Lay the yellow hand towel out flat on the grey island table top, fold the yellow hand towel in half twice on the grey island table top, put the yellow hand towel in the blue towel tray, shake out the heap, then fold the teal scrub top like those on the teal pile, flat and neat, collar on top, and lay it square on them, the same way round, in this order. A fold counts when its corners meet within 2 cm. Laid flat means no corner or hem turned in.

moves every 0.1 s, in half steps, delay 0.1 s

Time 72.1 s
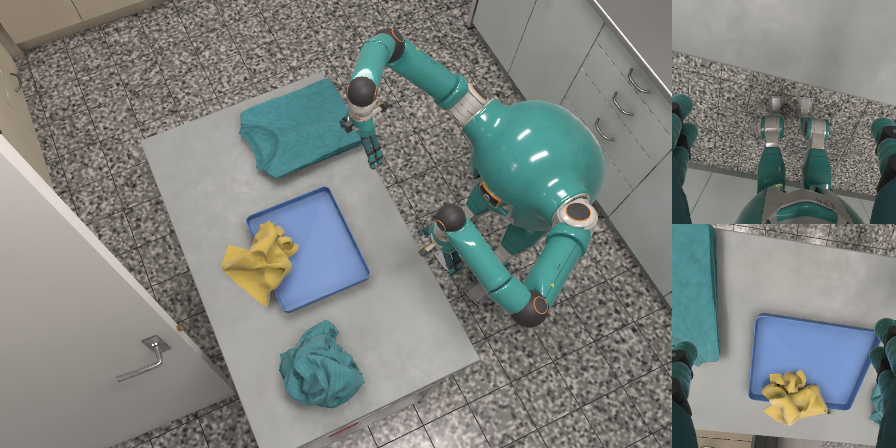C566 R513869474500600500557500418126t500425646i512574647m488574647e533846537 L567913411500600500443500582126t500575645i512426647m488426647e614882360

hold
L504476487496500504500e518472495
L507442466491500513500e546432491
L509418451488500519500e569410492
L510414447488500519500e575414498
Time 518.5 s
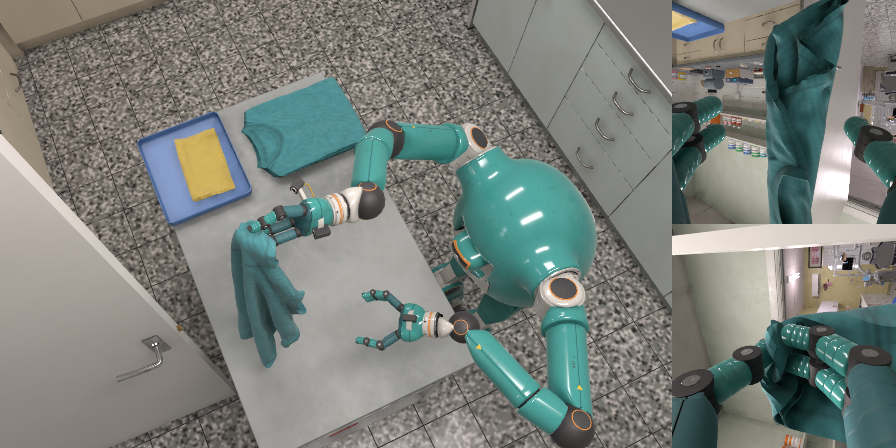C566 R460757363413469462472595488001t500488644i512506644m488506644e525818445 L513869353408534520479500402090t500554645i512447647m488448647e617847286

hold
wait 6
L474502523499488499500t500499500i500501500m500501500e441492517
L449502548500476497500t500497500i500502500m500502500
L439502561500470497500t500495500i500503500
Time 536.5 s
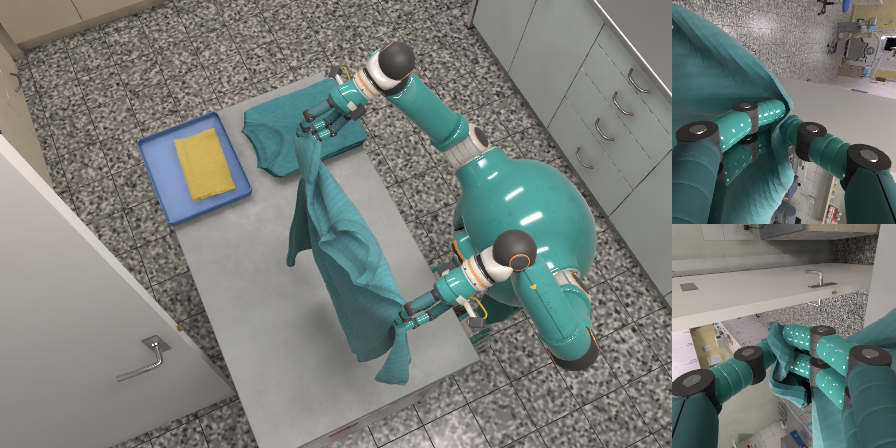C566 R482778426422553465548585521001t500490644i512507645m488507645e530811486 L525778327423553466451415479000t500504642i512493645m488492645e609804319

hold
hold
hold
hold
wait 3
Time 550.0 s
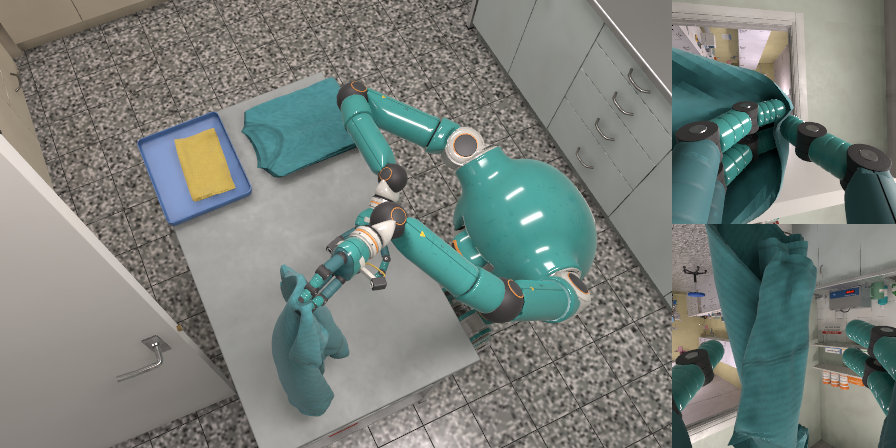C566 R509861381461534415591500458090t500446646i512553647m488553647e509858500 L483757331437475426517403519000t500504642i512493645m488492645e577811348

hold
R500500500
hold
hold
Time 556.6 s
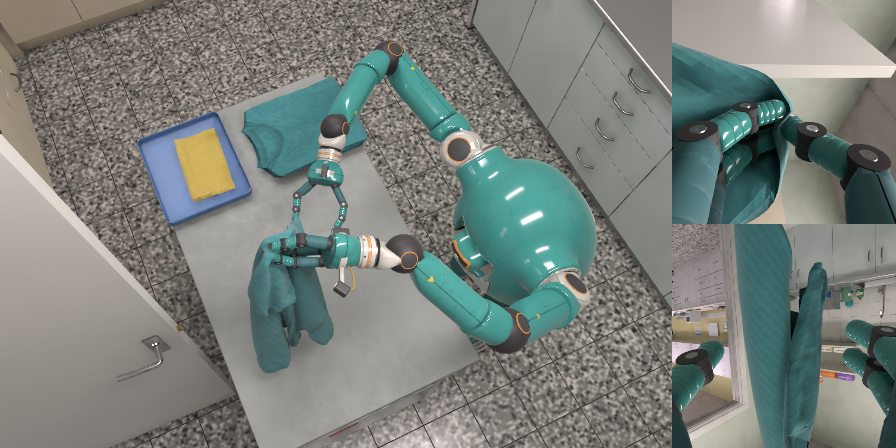C566 R483860416479534408598500478090t500446646i512553647m488553647e535853532 L469756356403477502523403499000t500504642i512493645m488492645e580815330

R473500527500496500500 L488500516500524500500
R473500527500496500500 L488500516501524501500
R477500525500496500500 L491500513501520501500
R487500515500496500500 L493500507500512500500
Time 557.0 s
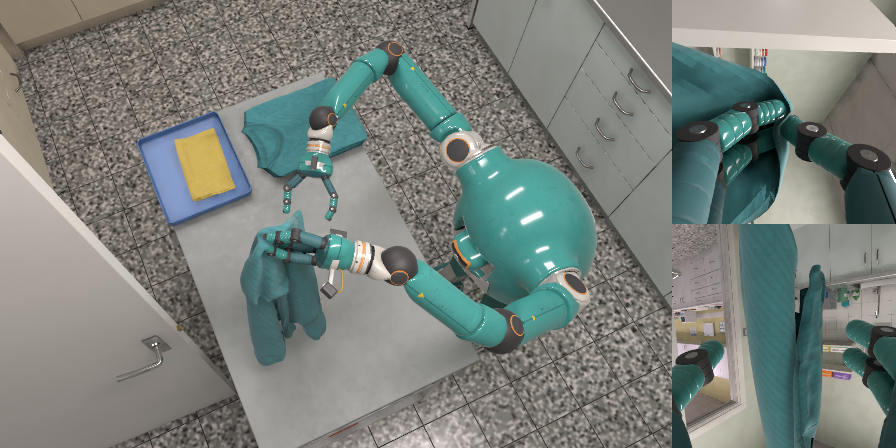C566 R477860422482534407598500481090t500446646i512553647m488553647e535854532 L467756359405476518523403495000t500504642i512493645m488492645e577818331

L499498504
R500500500
hold
hold
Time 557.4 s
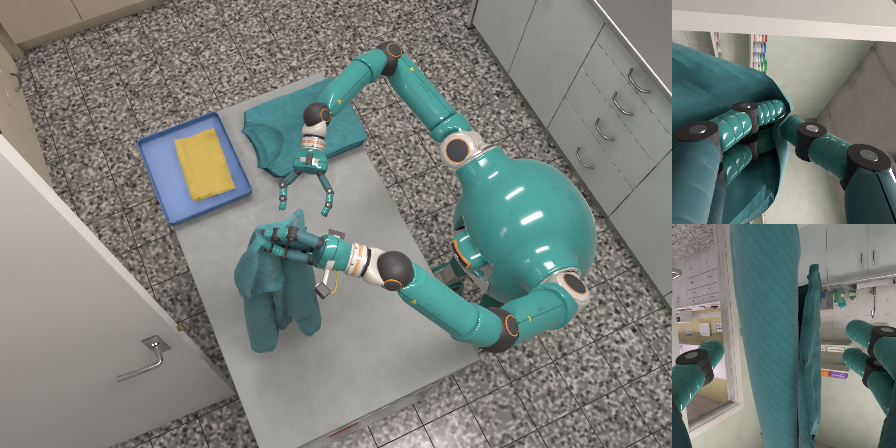C566 R476860423484534407599500483090t500446646i512553647m488553647e535854532 L466756360405476522523403495000t500504642i512493645m488492645e576819332

hold
hold
hold
hold
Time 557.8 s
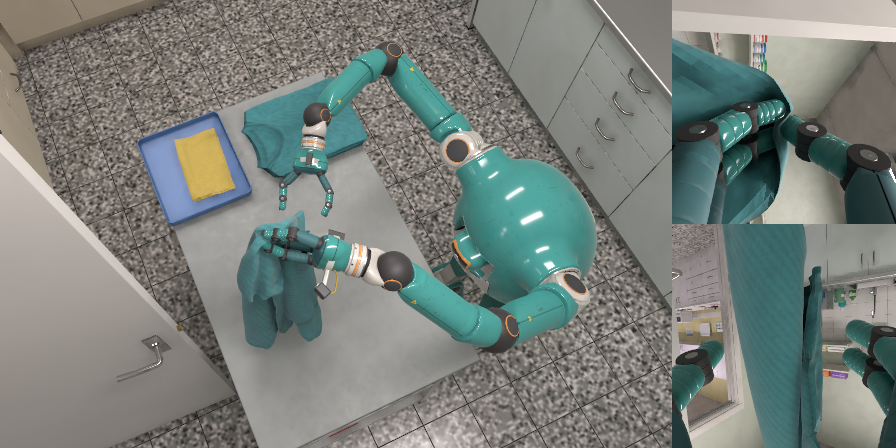C566 R476860423484534407598500483090t500446646i512553647m488553647e535854532 L466756360405476522523403495000t500504642i512493645m488492645e576819332

hold
hold
hold
hold
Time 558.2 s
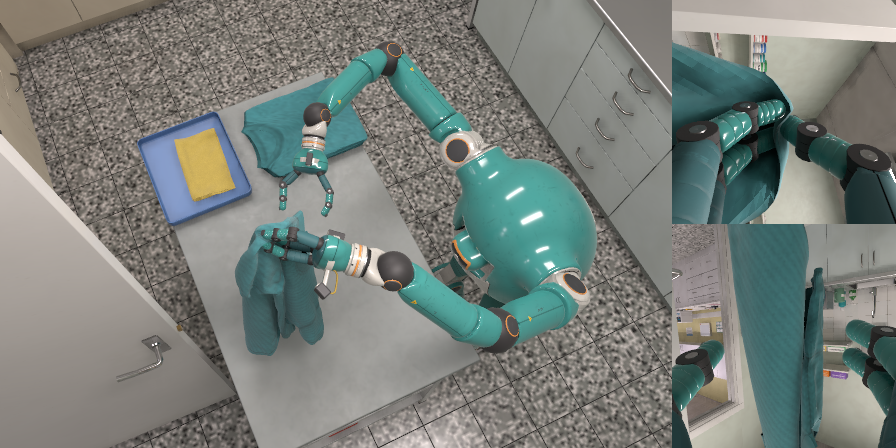C566 R476860423484534407598500483090t500446646i512553647m488553647e535854532 L466756360405476522523403495000t500504642i512493645m488492645e576819332

hold
hold
hold
hold
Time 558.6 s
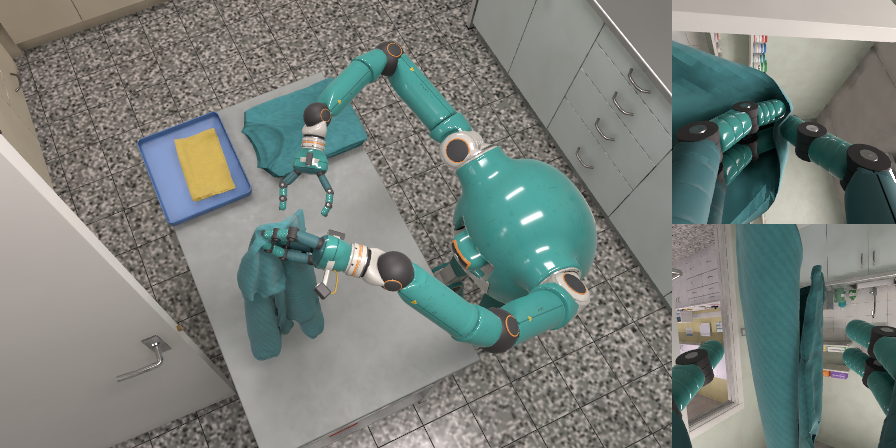C566 R476860423484534407598500483090t500446646i512553647m488553647e535854532 L466756360405476522523403495000t500504642i512493645m488492645e576819332

hold
hold
hold
hold
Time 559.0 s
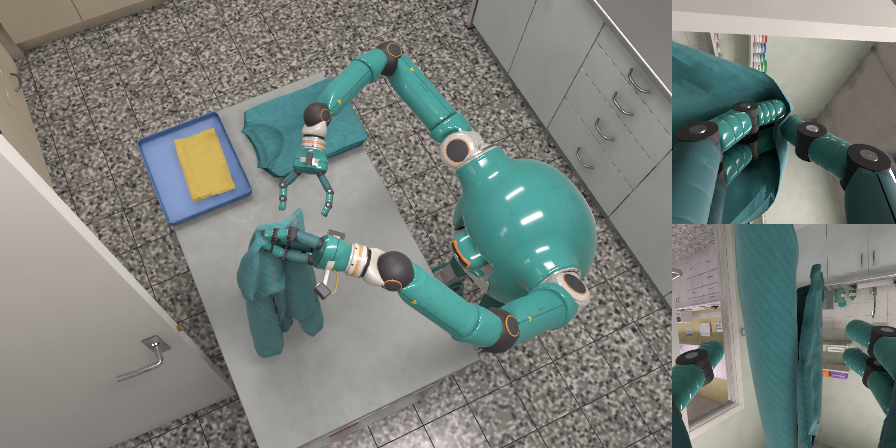C566 R476860423484534407598500483090t500446646i512553647m488553647e535854532 L466756360405476522523403495000t500504642i512493645m488492645e576819332

hold
hold
hold
hold
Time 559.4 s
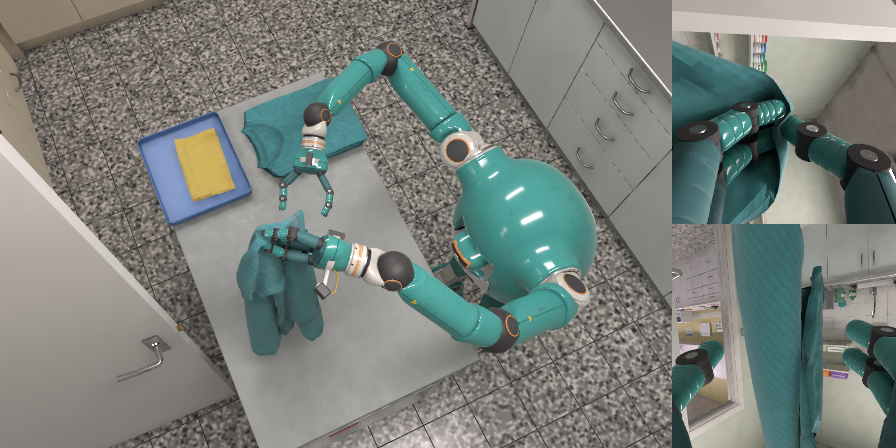C566 R476860423484534407598500483090t500446646i512553647m488553647e535854532 L466756360405476522523403495000t500504642i512493645m488492645e576819332

hold
hold
hold
hold
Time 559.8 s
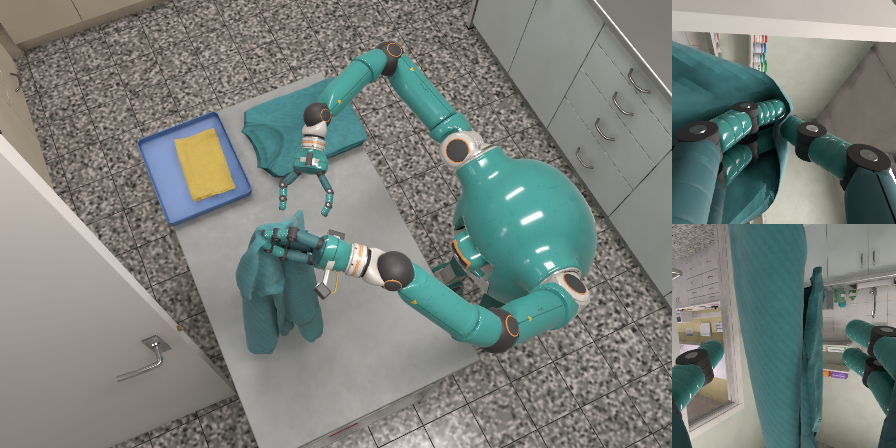C566 R476860423484534407598500483090t500446646i512553647m488553647e535854532 L466756360405476522523403495000t500504642i512493645m488492645e576819332

hold
hold
hold
hold
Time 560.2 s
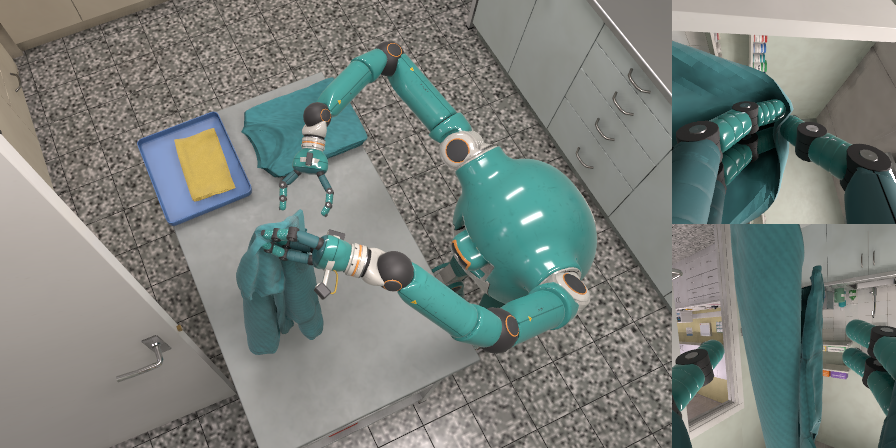C566 R476860423484534407598500483090t500446646i512553647m488553647e535854532 L466756360405476522523403495000t500504642i512493645m488492645e576819332

hold
hold
hold
hold
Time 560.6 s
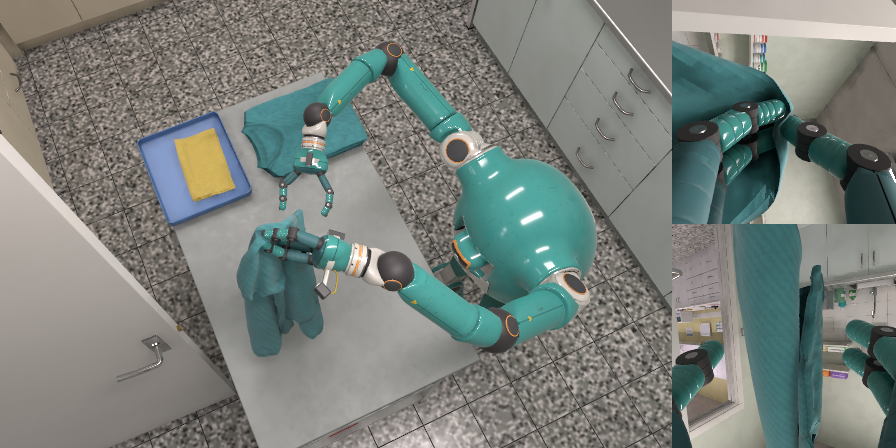C566 R476860423484534407598500483090t500446646i512553647m488553647e535854532 L466756360405476522523403495000t500504642i512493645m488492645e576819332

hold
hold
hold
hold
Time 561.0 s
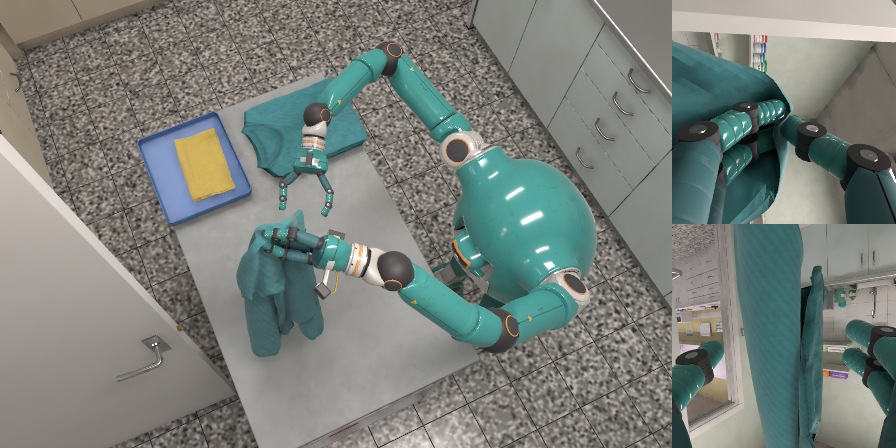C566 R476860423484534407598500483090t500446646i512553647m488553647e535854532 L466756360405476522523403495000t500504642i512493645m488492645e576819332

hold
hold
hold
hold
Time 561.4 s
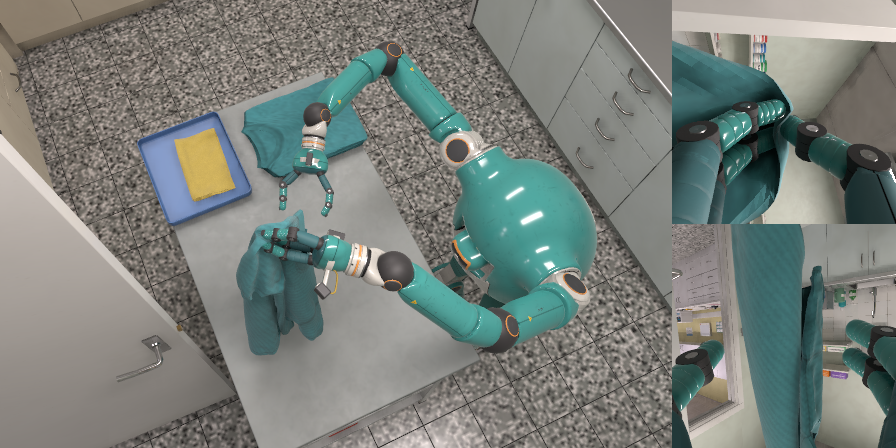C566 R476860423484534407598500483090t500446646i512553647m488553647e535854532 L466756360405476522523403495000t500504642i512493645m488492645e576819332

hold
R502500486500502500500 L501500490500490500500
R507502471 L499502480500482500500
R510502466500502500500 L500504476500478500500
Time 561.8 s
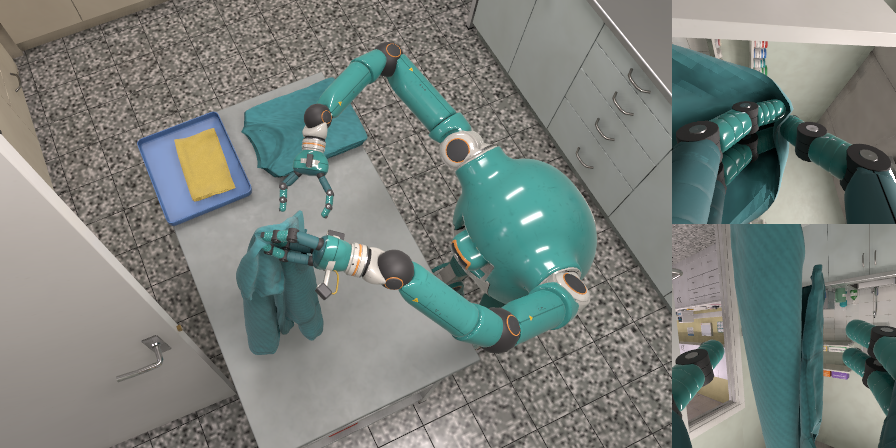C566 R477860420483534407598500482090t500446646i512553647m488553647e533855531 L466756358404476515524403496000t500504642i512493645m488492645e577817331

R510500468 L499506475500476500500
R508498470501504501500 L500506476500476500500
R510500471 L500506476500476500500
R510500468500502500500 L499504477500476500500
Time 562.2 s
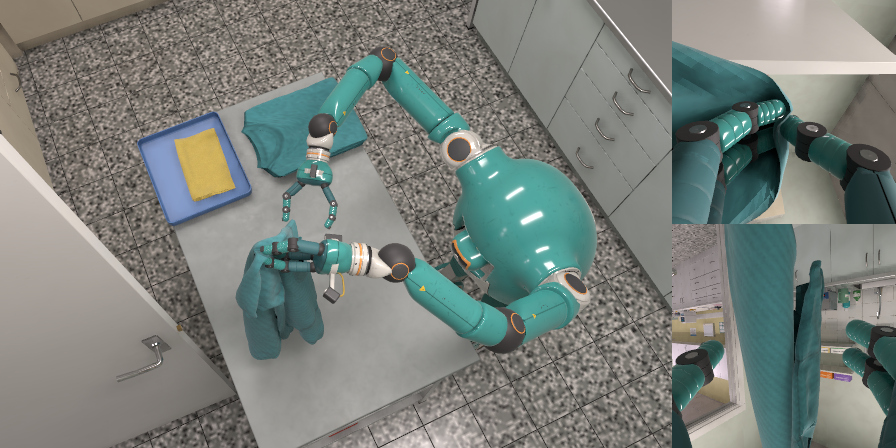C566 R479860414481534408598501480090t500446646i512553647m488553647e530856529 L466758352403476498524403501000t500504642i512493645m488492645e579816331

R510502468500502500500 L499504477500476500500
R508500470500502500500 L499504477500476500500
R508500470500504500500 L499504477501476501500
R510500468 L499504477499476501500
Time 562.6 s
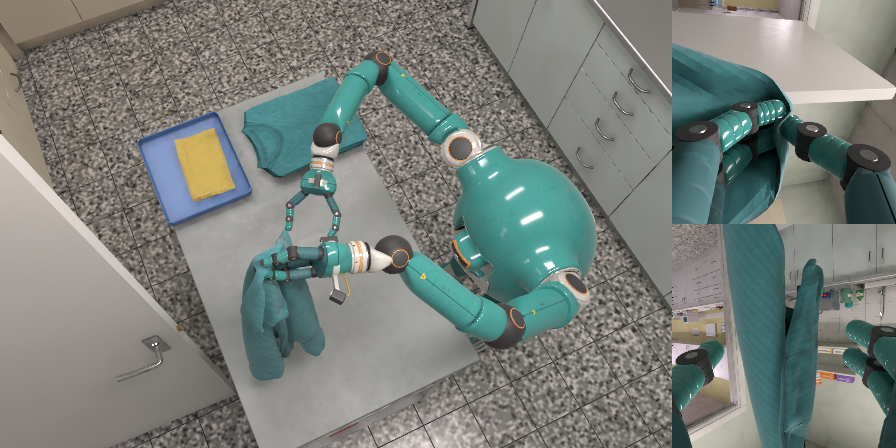C566 R481860407479534408598500478090t500446646i512553647m488553647e526856525 L466759347405476481524403504000t500504642i512493645m488492645e578815334

R508500467500502500500 L497504476500478500500
R507500469500502500500 L497504476500478500500
R508500470500502500500 L497504476500476500500
R511500470500502500500 L499502477500476500500
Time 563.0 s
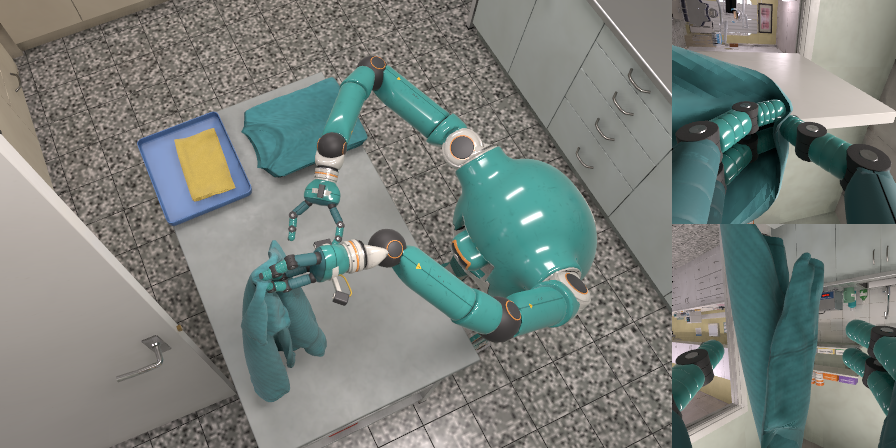C566 R482860401478534409597500477090t500446646i512553647m488553647e523856522 L465759342409476468523403508000t500504642i512493645m488492645e577815336

R510500471500504500500 L499502480500478500500
R505500483 L499502486500486500500
hold
R500500500
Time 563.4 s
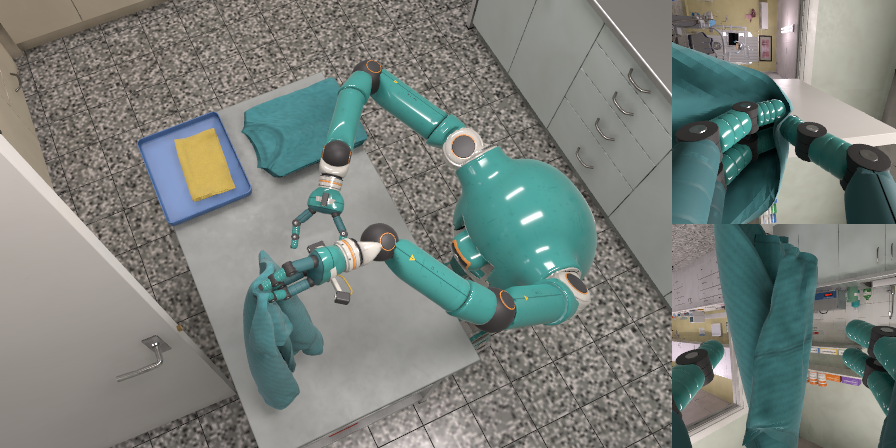C566 R484861396476534409597500475090t500446646i512553647m488553647e520856519 L465760338413476456521403511000t500504642i512493645m488492645e575815341

hold
hold
hold
hold
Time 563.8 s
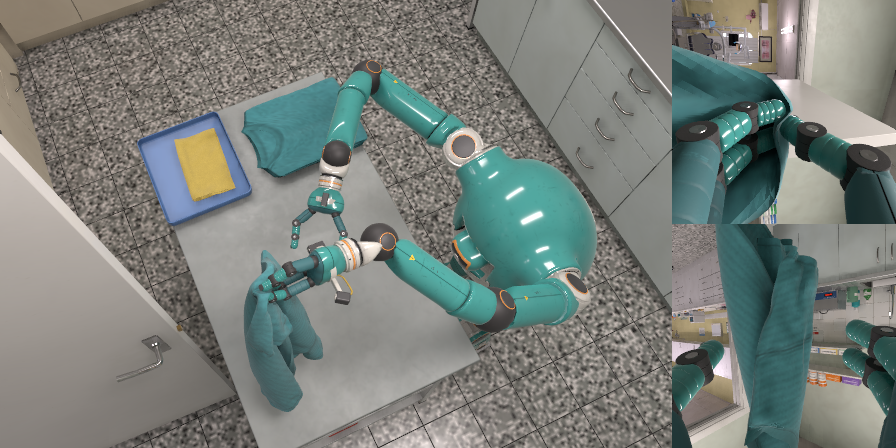C566 R484861396476534409597500475090t500446646i512553647m488553647e520856519 L465760338413476456521403511000t500504642i512493645m488492645e575815341

hold
hold
hold
hold
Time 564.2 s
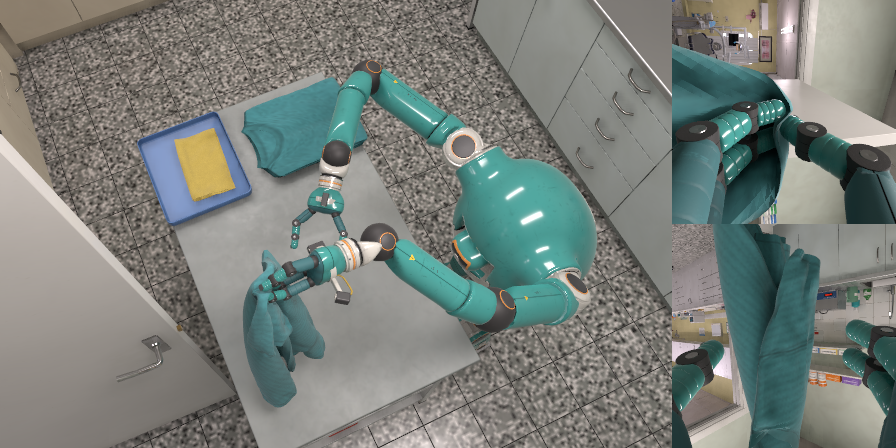C566 R484861396476534409597500475090t500446646i512553647m488553647e520856519 L465760338413476456521403511000t500504642i512493645m488492645e575815341

hold
hold
hold
hold
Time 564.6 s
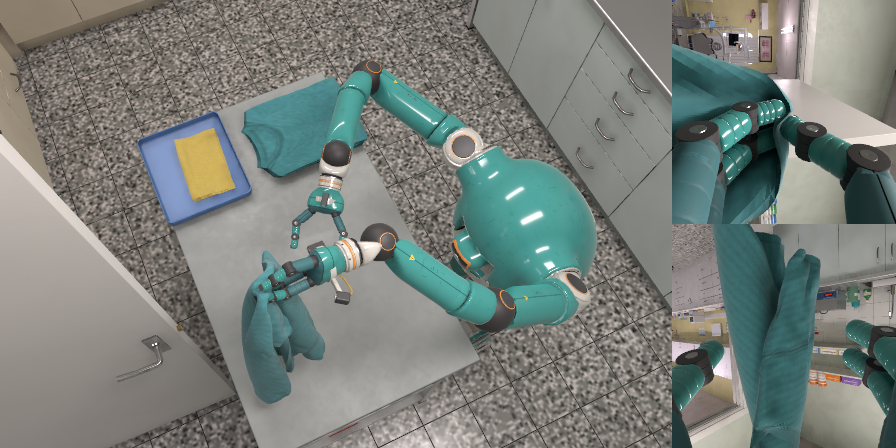C566 R484861396476534409597500475090t500446646i512553647m488553647e520856519 L465760338413476456521403511000t500504642i512493645m488492645e575815341

hold
hold
hold
hold
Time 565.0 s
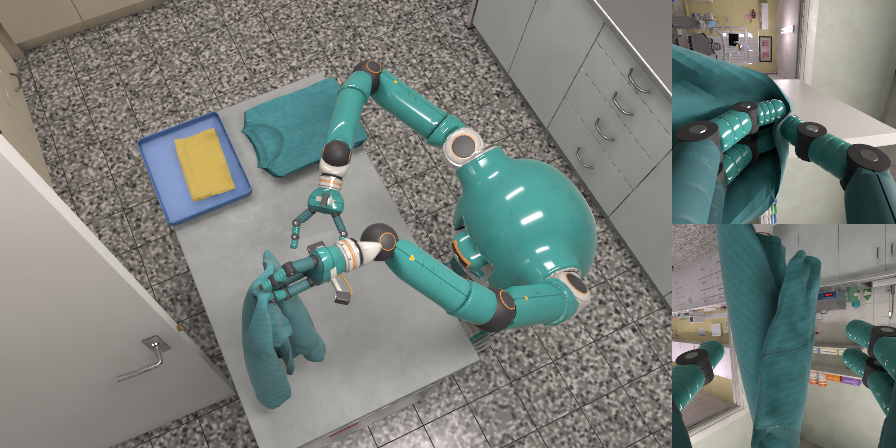C566 R484861396476534409597500475090t500446646i512553647m488553647e520856519 L465760338413476456521403511000t500504642i512493645m488492645e575815341

hold
hold
hold
hold
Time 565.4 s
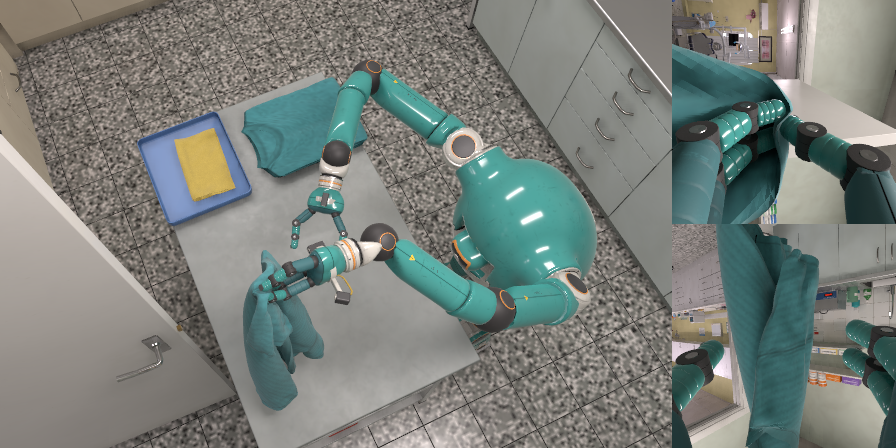C566 R484861396476534409597500475090t500446646i512553647m488553647e520856519 L465760338413476456521403511000t500504642i512493645m488492645e575815341

hold
hold
hold
R497496494499492499500t500501500 L506498505500504500500
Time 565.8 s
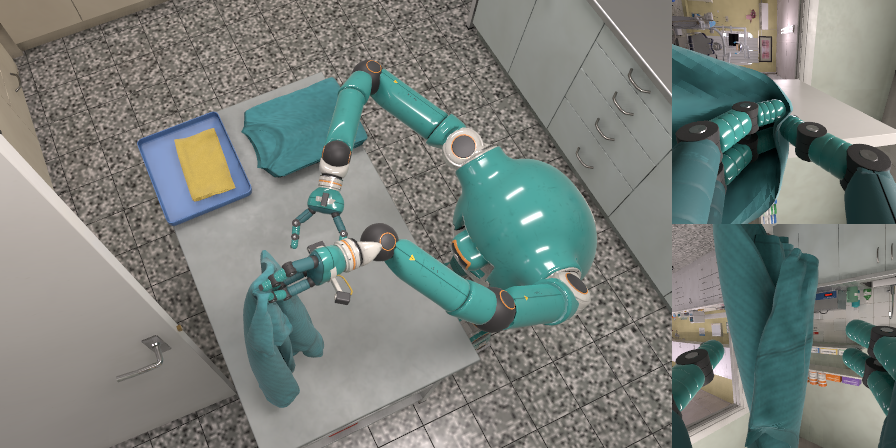C566 R484861396476534409597500475090t500446646i512553647m488553647e520856519 L465760338413476456521403511000t500504642i512493645m488492645e575815341

R492492490496484499500t500506500i500497500m500496500 L512498511500510500500
R489490488494482500500t500504500m500497500e484516482 L513500512501512501500
R489490488494482500500t500506500i500496500m500495500 L512502511501512501500
R489490488494482500500t500514499i500489500m500489500 L512498514500512500500
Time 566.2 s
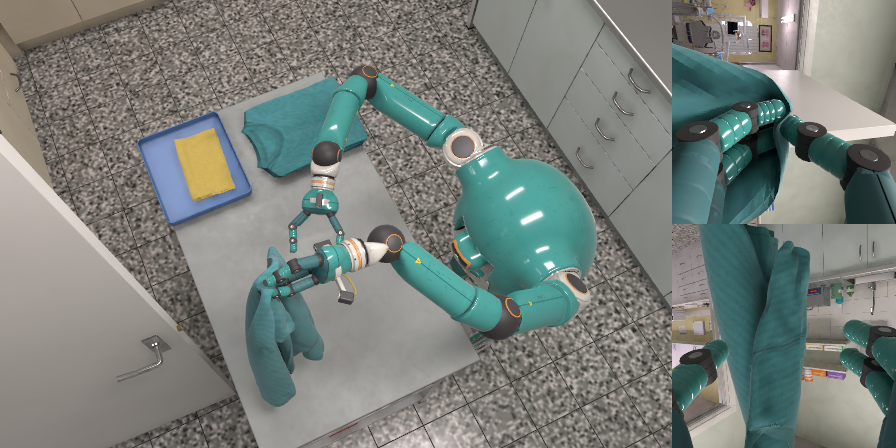C566 R482858393488531406599499487083t500450646i512550647m488550647e517860515 L468760341410476463523403509000t500504642i512493645m488492645e578814336

R491490489494484500500t500501500i500496500m500496500 L512498514500512500500
R491488489494484500500t500499500 L512498514500512500500
R491490489493482499500t500498500i500497500m500497500 L513498512500512500500e517496481
R489490488493482499500t500499500i500499500m500499500 L512498514500512500500
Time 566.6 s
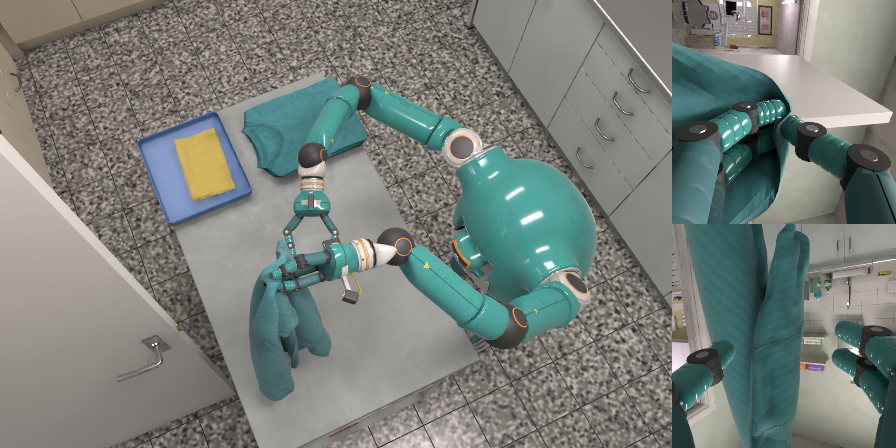C566 R480856391501527404600499500074t500454646i512545647m488544647e513866510 L470760344407476471523403507000t500504642i512493645m488492645e581814332

R489490488494482500500t500503500i500496500m500496500 L512498514500512500500
R491488486493482502500t500512499i500489499m500489499 L512498514500512500500
R491490486493484499500t500503500i500498500m500498500 L513500509500512500500
R489490488493484499500t500511499i500491499m500492499 L512500511500512500500
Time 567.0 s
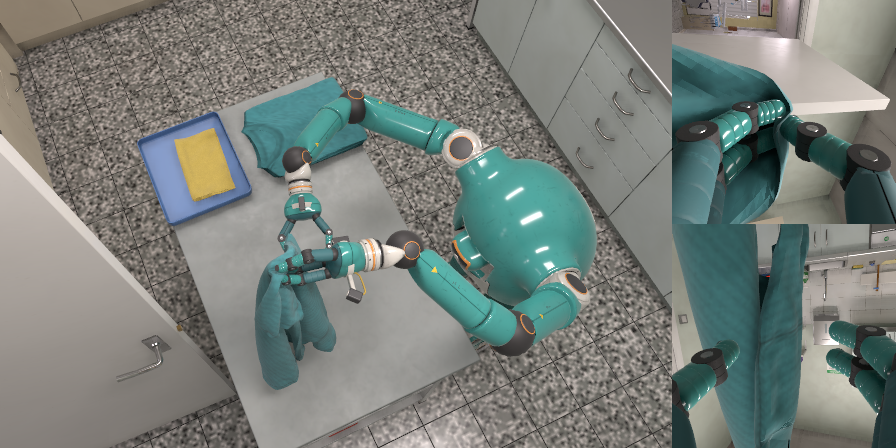C566 R478854388513522403599499513059t500461645i512538646m488537646e508871502 L473760347405476479524403505000t500504642i512493645m488492645e583814328

R489488488494482500500t500499500i500501500m500502500 L513498512500512500500
R489490488494482500500i500501500 L512500514500512500500
R491492489494484500500 L512500511500510500500
R495496493 L507500507500506500500
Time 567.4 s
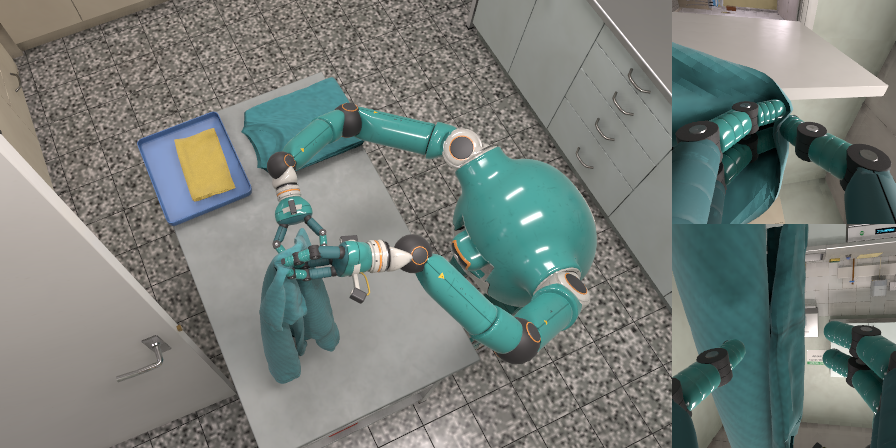C566 R477852386526518405596500526060t500461645i512538646m488538646e505873493 L475760349404476487524403503000t500504642i512493645m488492645e585815324

L504498504
R499500501500500500500
hold
R500500500
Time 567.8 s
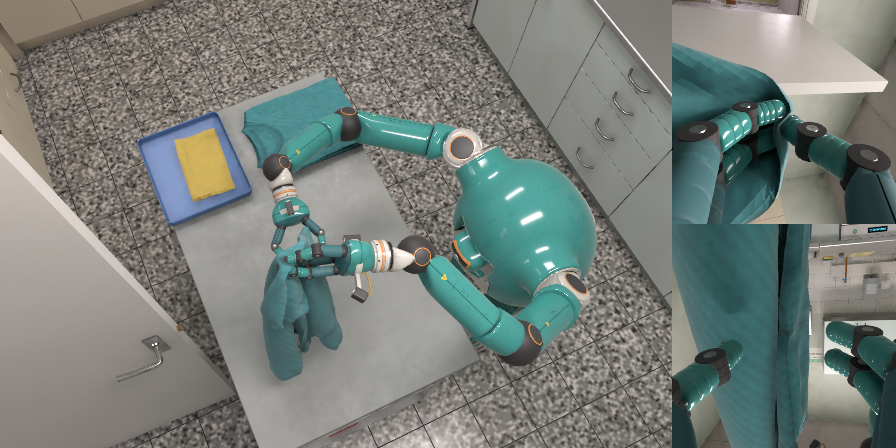C566 R476851386527518405596500527061t500461645i512538646m488538646e505873492 L476759350404476488524403503000t500504642i512493645m488492645e586815324

hold
hold
hold
R500500500
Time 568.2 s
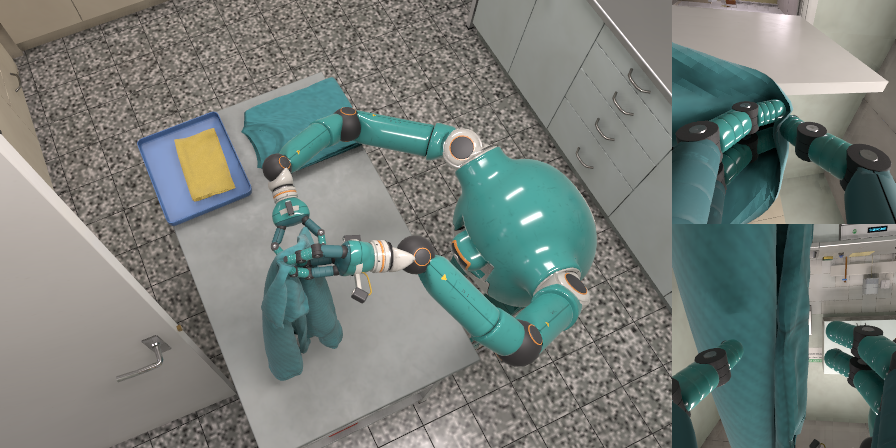C566 R476851386527518405596500527061t500461645i512538646m488538646e505873492 L476759350404476488524403503000t500504642i512493645m488492645e586815324

hold
hold
hold
hold
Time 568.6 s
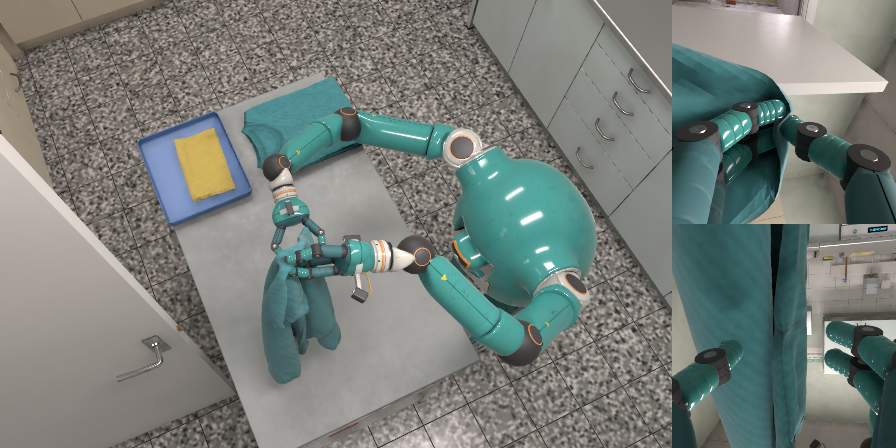C566 R476851386527518405596500527061t500461645i512538646m488538646e505873492 L476759350404476488524403503000t500504642i512493645m488492645e586815324

hold
hold
hold
hold
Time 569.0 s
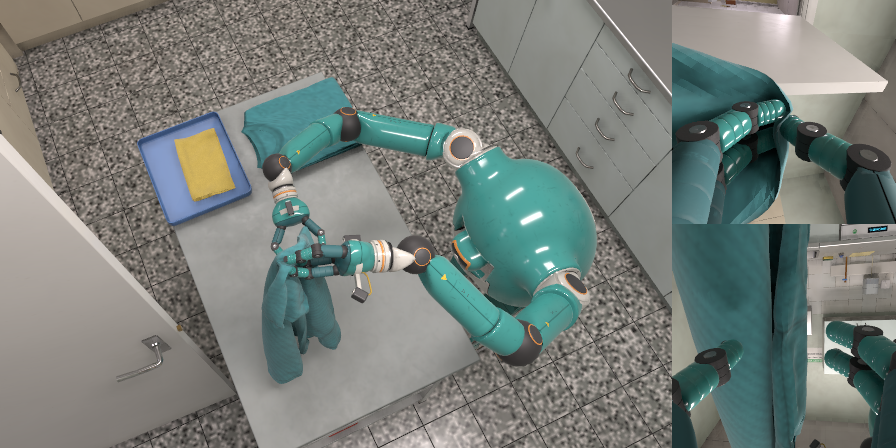C566 R476851386527518405596500527061t500461645i512538646m488538646e505873492 L476759350404476488524403503000t500504642i512493645m488492645e586815324

hold
hold
R511502488500504500500t500501500i500498500m500498500
R523504478500508500500t500504500i500497500m500497500
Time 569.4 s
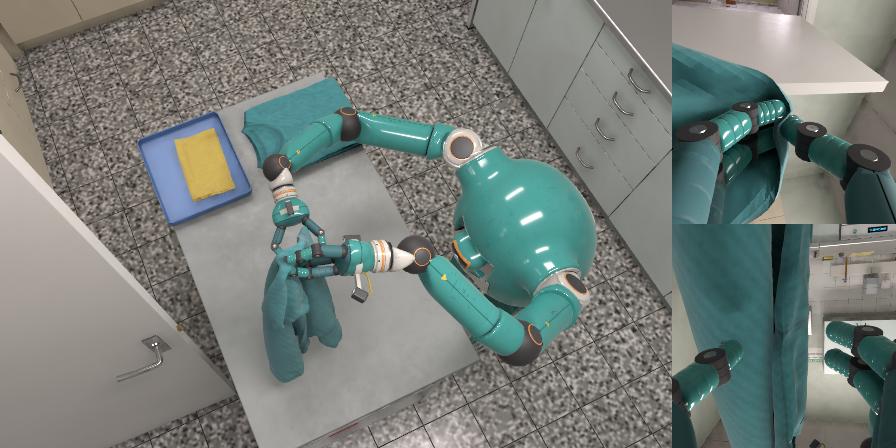C566 R477851385526518405596500526061t500461645i512538646m488538646e505873492 L476759350404476488524403503000t500504642i512493645m488492645e586815324

R527506473500508500500t500503500
R527506473500508500500t500508499i500494499m500494499
R527508473500510500500t500503500i500497500m500497500
R524506473500510500500t500507499i500494500m500495500
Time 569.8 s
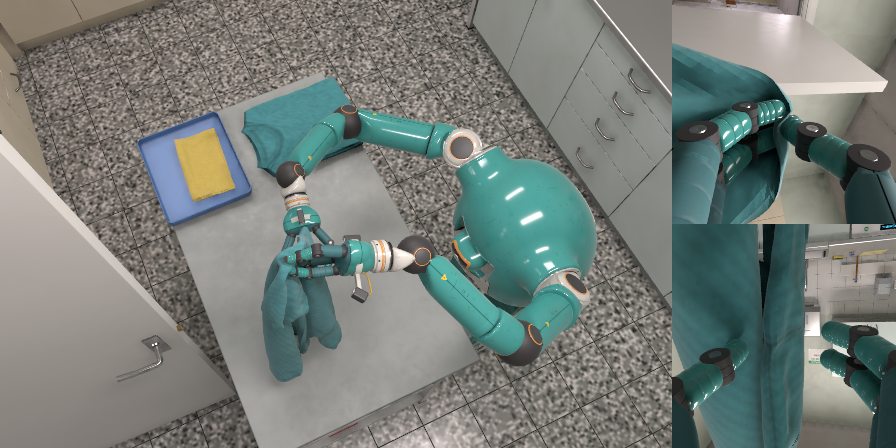C566 R483853379519518404598500520049t500467645i512533646m488533646e505873494 L476759350404476488524403503000t500504642i512493645m488492645e586815324

R516506477t500499501i500500501m500500501
R509504478
R506506478
R505504480
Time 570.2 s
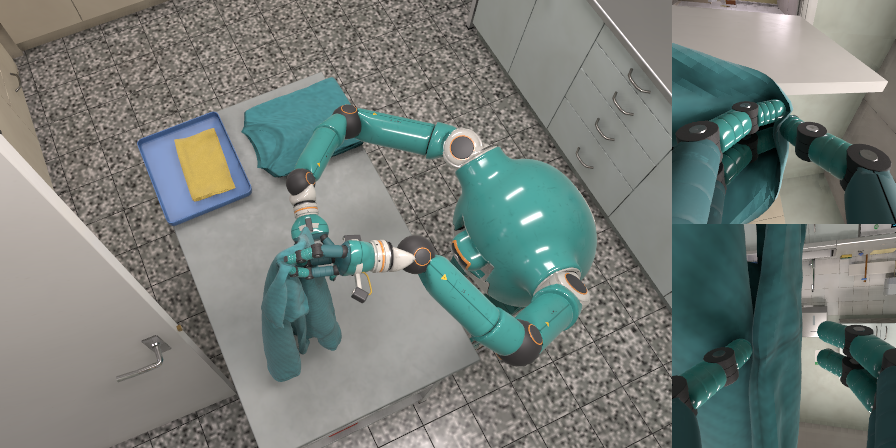C566 R485854374517518403598500517049t500467646i512533647m488533647e505872494 L476759350404476488524403503000t500504642i512493645m488492645e586815324

R505502480
R505502480
R505506480
R503506479
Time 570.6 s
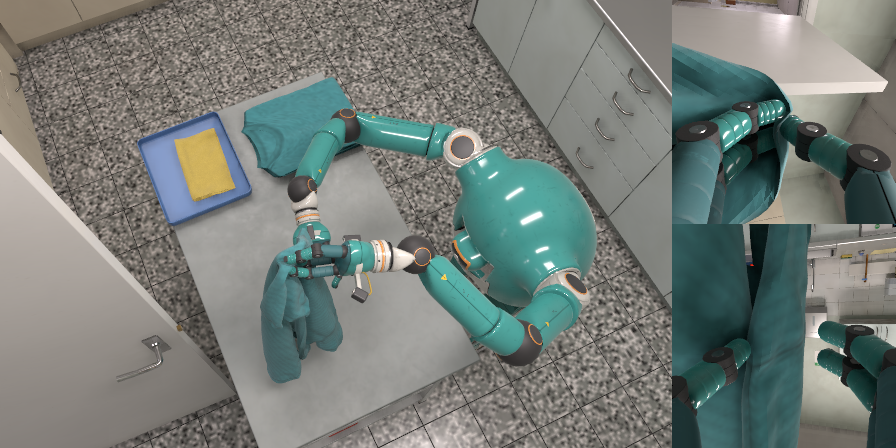C566 R486855369517518403598500518050t500466646i512533647m488533647e504873490 L476759350404476488524403503000t500504642i512493645m488492645e586815324

R503504479
R505502480
hold
hold
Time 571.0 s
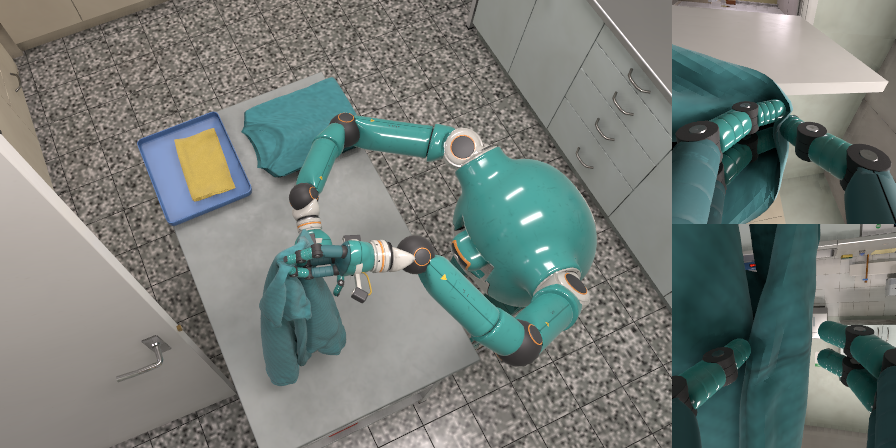C566 R487856366517518403598500518050t500466646i512533647m488533647e503872487 L476759350404476488524403503000t500504642i512493645m488492645e586815324

hold
R500500500
hold
hold
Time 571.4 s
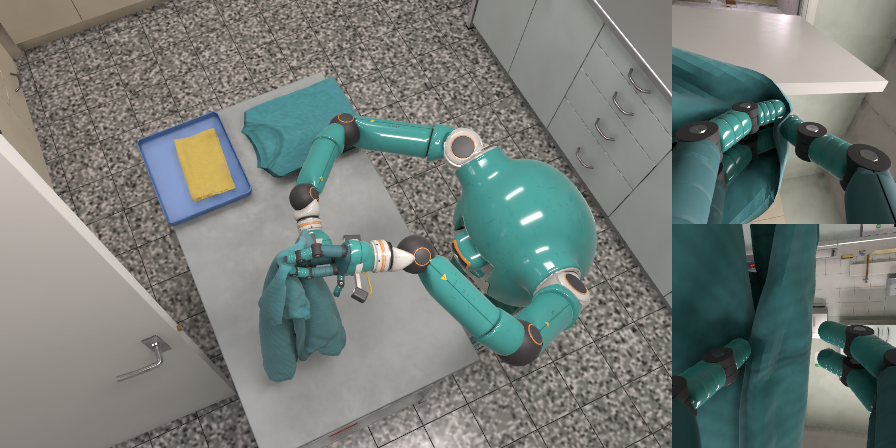C566 R487856366517518403598500517050t500466646i512533647m488533647e503872487 L476759350404476488524403503000t500504642i512493645m488492645e586815324

hold
hold
hold
hold
